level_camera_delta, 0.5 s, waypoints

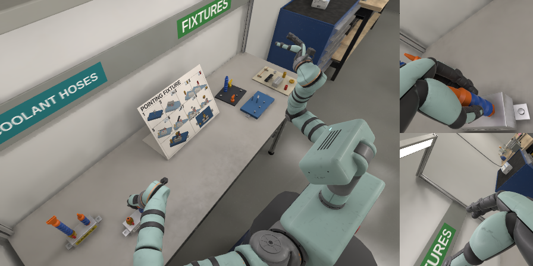R 319 466 828, -72 -17 67, 67 8 74, 81, tips 13 -10 103, 18 89 104, 3 90 105. L -229 895 350, 1 100 2, 99 -1 -15, 13, tips 13 -26 104, 20 -51 105, 5 -52 104. Base. Camera 982, 0 78 63, 100 0 0

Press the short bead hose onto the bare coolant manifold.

R498501501500500500500 L501512500499500499487t503474489i497514495m499512495 B500500500
